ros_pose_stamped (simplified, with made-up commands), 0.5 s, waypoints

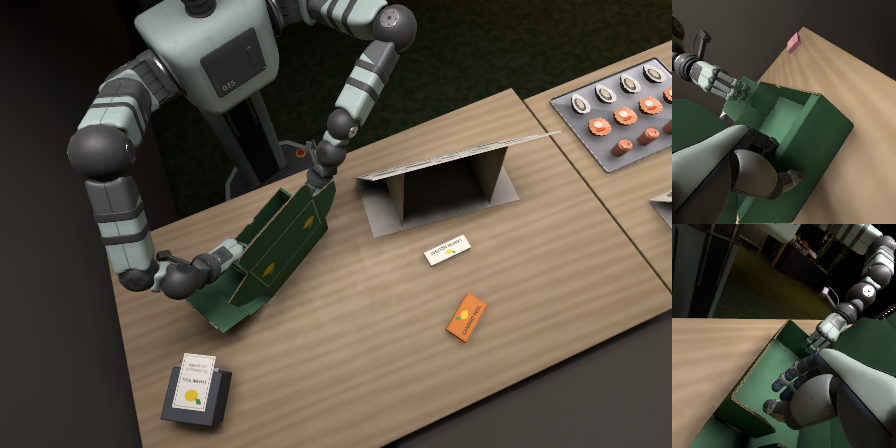R 430 -282 885, -16 -1 -99, -14 99 1, 10, tips 13 27 104, 17 49 104, 1 49 105, -11 48 103. L 428 -60 835, 4 -3 -100, -8 100 -4, 4, tips 13 -33 104, 18 -50 105, 3 -48 104, -10 -47 102. Base. Camera 817 -199 1732, -32 18 -93, 63 78 -6
right_pose: {position: {x: 0.4299, y: -0.2820, z: 0.8850}, orientation: {x: 0.072, y: -0.994, z: 0.001, w: 0.082}}
right_gripper: {position: 0.0100}
right_thumb: {thumb_x: 0.0126, thumb_y: 0.0265, thumb_z: 0.1044}
right_index: {index_x: 0.0168, index_y: 0.0491, index_z: 0.1043}
right_middle: {middle_x: 0.0005, middle_y: 0.0492, middle_z: 0.1047}
right_ring: {ring_x: -0.0111, ring_y: 0.0483, ring_z: 0.1025}
left_pose: {position: {x: 0.4280, y: -0.0599, z: 0.8348}, orientation: {x: -0.039, y: 0.999, z: -0.017, w: 0.018}}
left_gripper: {position: 0.0037}
left_thumb: {thumb_x: 0.0135, thumb_y: -0.0325, thumb_z: 0.1041}
left_index: {index_x: 0.0180, index_y: -0.0498, index_z: 0.1052}
left_middle: {middle_x: 0.0034, middle_y: -0.0478, middle_z: 0.1040}
left_ring: {ring_x: -0.0101, ring_y: -0.0467, ring_z: 0.1016}
base: {forward: 0.0000, left: 0.0000, turn_left: 0.000}

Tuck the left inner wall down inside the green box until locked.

right_pose: {position: {x: 0.3984, y: -0.1881, z: 0.9083}, orientation: {x: 0.069, y: -0.994, z: -0.080, w: 0.016}}
right_gripper: {position: 0.0154}
right_thumb: {thumb_x: 0.0126, thumb_y: 0.0249, thumb_z: 0.1045}
right_index: {index_x: 0.0177, index_y: 0.0529, index_z: 0.1051}
right_middle: {middle_x: 0.0032, middle_y: 0.0536, middle_z: 0.1049}
right_ring: {ring_x: -0.0110, ring_y: 0.0542, ring_z: 0.1025}
left_pose: {position: {x: 0.4284, y: -0.0591, z: 0.8343}, orientation: {x: -0.040, y: 0.999, z: -0.017, w: 0.018}}
left_gripper: {position: 0.0000}
left_thumb: {thumb_x: 0.0141, thumb_y: -0.0496, thumb_z: 0.0964}
left_index: {index_x: 0.0174, index_y: -0.0413, index_z: 0.1015}
left_middle: {middle_x: 0.0039, middle_y: -0.0399, middle_z: 0.1000}
left_ring: {ring_x: -0.0100, ring_y: -0.0452, ring_z: 0.1010}
base: {forward: -0.0001, left: 0.0000, turn_left: 0.000}
